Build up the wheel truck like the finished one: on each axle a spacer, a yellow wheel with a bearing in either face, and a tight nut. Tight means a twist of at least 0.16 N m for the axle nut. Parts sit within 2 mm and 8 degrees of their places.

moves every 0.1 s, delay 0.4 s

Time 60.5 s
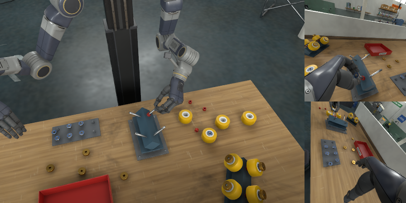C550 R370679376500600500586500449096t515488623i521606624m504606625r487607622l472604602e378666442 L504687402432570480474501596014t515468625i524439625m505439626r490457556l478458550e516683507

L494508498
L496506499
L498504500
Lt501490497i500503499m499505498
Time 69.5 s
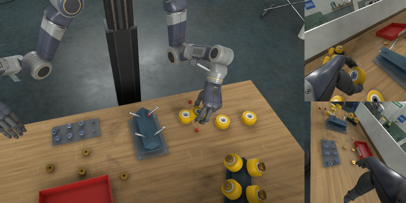C550 R370679376500600500586500449096t515488623i521606624m504606625r487607622l472604602e378666442 L542685393465593493494505600052t515488624i524422625m506420625r490458556l478458551e531681479

L476493511499496513500
L477495509499496511500
L478498508500496510500
L479501507500497509500
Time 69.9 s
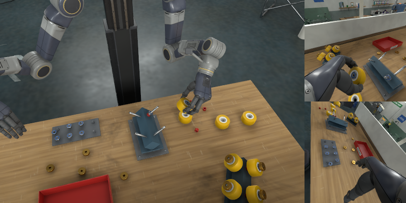C550 R370679376500600500586500449096t515488623i521606624m504606625r487607622l472604602e378666442 L528678400444582487482504598052t515488624i524422625m506420625r490458556l478458551e524683488

L480504505499498506500
L484506503499498504500
L489506502
L492506501500500500500
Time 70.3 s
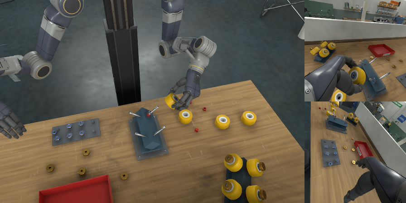C550 R370679376500600500586500449096t515488623i521606624m504606625r487607622l472604602e378666442 L517677402433572483476501597052t515488624i524422625m506420625r490458556l478458551e520684496

L494505501
L495505501
L495504500
L497503500
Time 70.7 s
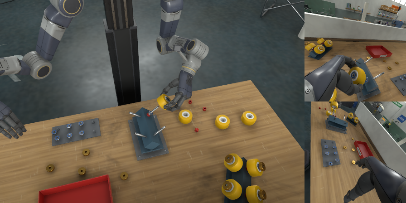C550 R370679376500600500586500449096t515488623i521606624m504606625r487607622l472604602e378666442 L511680403431570481474501597052t515488624i524422625m506420625r490458556l478458551e517683502

hold
hold
L501499501
hold
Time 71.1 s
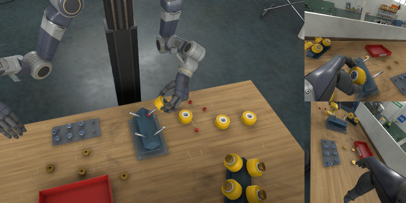C550 R370679376500600500586500449096t515488623i521606624m504606625r487607622l472604602e378666442 L509682403431570481475501597052t515488624i524422625m506420625r490458556l478458551e517683503

hold
Lt504470494i498516497r500499500
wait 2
L498501501
L496502501
L495504500
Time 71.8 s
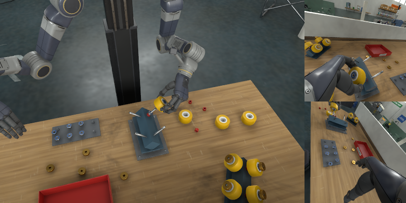C550 R370679376500600500586500449096t515488623i521606624m504606625r487607622l472604602e378666442 L509682402431570481475501597052t515488625i524422625m506420625r490458556l478458551e517683503

L495504500
L496504500
L496503500
L496503500
